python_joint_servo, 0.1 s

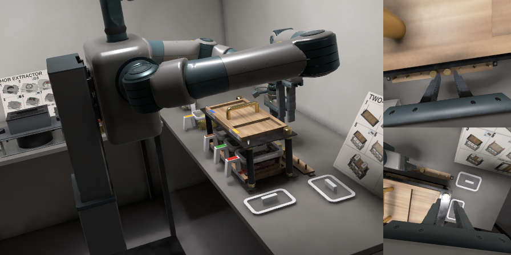R joints 99 30 -99 110 -84 83 -107, 556 -107 253, 0 0 -100, 9 -100 0, 41. L joints 78 26 -96 87 79 -78 -117, 644 124 69, 0 0 -100, 0 100 0, 41. Torso joints 778. Base. Camera -117 -1295 820, 25 89 -39, 94 -32 -12
right.servo_j([1.731, 0.531, -1.727, 1.917, -1.467, 1.454, -1.864])
right.gripper.move(0.041)
left.servo_j([1.355, 0.458, -1.671, 1.521, 1.378, -1.368, -2.048])
left.gripper.move(0.041)
torso.move(0.778)
base.move(0.000, 0.000, 0.000)

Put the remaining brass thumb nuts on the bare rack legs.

left.servo_j([1.344, 0.457, -1.675, 1.515, 1.369, -1.358, -2.051])
